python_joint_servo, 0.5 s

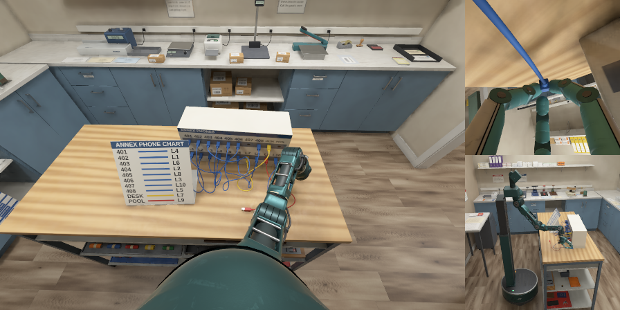R joints 26 37 61 -25 -82 -30, 635 -318 62, 69 -32 -65, 72 39 57, 12, tips 0 -10 152, 15 9 154, -14 8 152. Torso joints 768. Base. Head 0 50. Camera 107 0 759, 64 0 -77, 0 -100 0
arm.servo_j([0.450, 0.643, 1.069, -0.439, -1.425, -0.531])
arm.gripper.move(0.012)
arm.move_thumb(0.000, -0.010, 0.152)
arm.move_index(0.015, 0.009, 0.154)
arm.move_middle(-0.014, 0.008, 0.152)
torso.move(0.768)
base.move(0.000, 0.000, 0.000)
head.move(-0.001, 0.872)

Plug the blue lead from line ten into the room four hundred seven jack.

arm.servo_j([0.557, 0.699, 1.146, -0.172, -1.622, -0.640])
arm.gripper.move(0.000)
arm.move_thumb(0.000, 0.000, 0.147)
arm.move_index(0.004, 0.002, 0.148)
